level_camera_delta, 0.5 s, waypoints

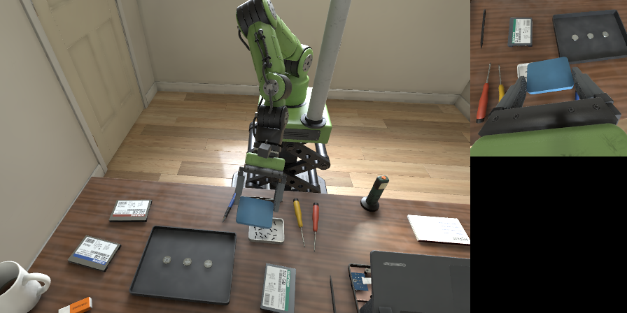R 52 552 426, -19 72 -66, -98 -15 11, 89. Camera 623, 0 68 74, 100 1 0

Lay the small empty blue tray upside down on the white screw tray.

R526519486472496486492
